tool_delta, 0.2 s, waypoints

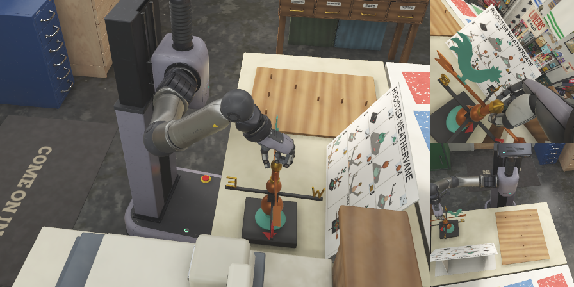R 139 774 774, 0 100 1, 100 0 -9, 18, tips 10 17 105, 16 58 106, 5 38 60, -8 35 52. Base. Camera 1799, -1 67 74, 100 1 0

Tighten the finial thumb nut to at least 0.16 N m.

R500500500500500500491t486507500i512493500m500500500r500500499 B500500500
